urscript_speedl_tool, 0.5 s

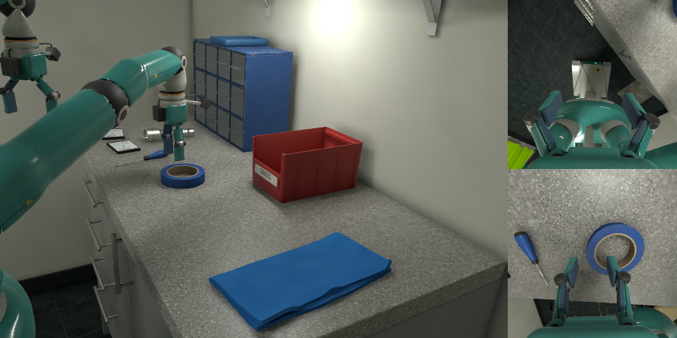R -194 391 1078, 0 100 0, 60 0 -80, 48. L -469 262 923, 0 100 0, 96 0 -27, 96. Camera 454, 1 37 93, 100 -4 0

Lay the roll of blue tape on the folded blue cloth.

speedl(in_tool([0.001, 0.000, 0.072, 0.00, 0.00, 0.00]), a=5) # right
rq_move(127) # right
speedl(in_tool([0.000, 0.000, 0.000, 0.00, 0.00, 0.00]), a=5) # left
rq_move(0) # left
